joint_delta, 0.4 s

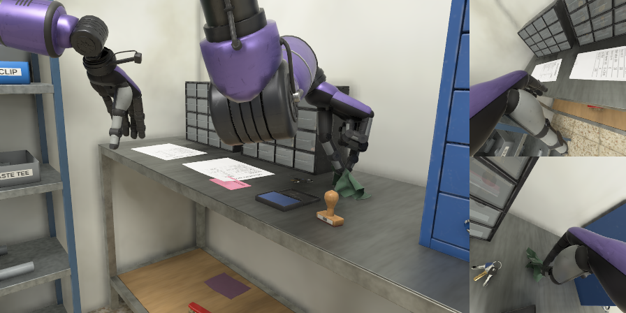R joints 15 13 7 90 -28 -94 57, 672 -701 965, -13 -9 -99, 27 -96 5, 0, tips 27 72 216, 29 96 218, 12 79 110, -17 75 98, -39 74 89. L joints 62 14 -91 88 25 -75 85, 764 -24 1009, 0 0 -100, -100 0 0, 168, tips 26 19 216, 37 -182 218, 7 -183 219, -22 -184 213, -49 -181 180. Torso joints 793. Camera -349 -502 1207, 97 11 -22, 11 -99 1

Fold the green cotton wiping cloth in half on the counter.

R532505567471610482434501t501515495i502485494m500500500r500500500l501499500 L500501500501500500500500
